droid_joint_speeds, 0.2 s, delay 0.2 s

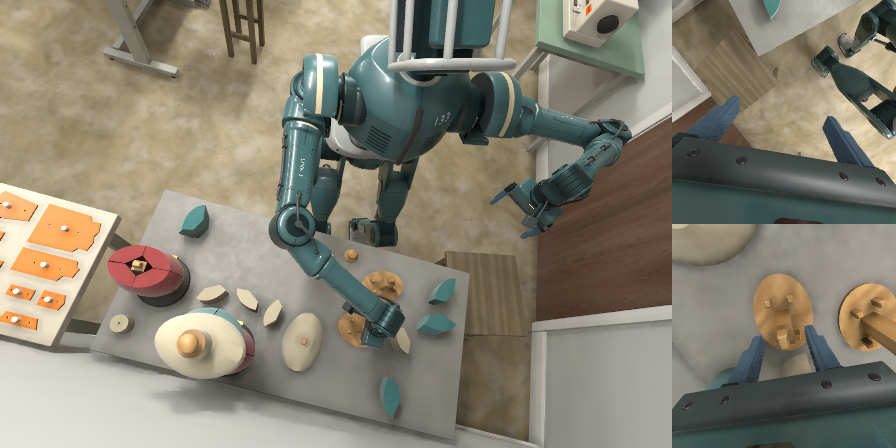R joints 83 10 -104 63 -90 73 -21, 539 -42 830, 0 0 -100, -97 26 0, 52. L joints 68 83 -46 138 104 -106 2, 280 310 1043, 0 0 -100, -80 -59 0, 106. Torso joints 395. Base. Camera 604 -281 1835, -34 15 -93, 2 99 15

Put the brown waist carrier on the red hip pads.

[-0.11, -0.05, -0.03, -0.13, -0.04, -0.09, -0.05, 0.53, 0.00, 0.00, 0.00, 0.00, 0.00, 0.00, 0.00, 0.04, 0.000, 0.000, 0.000, 0.00]
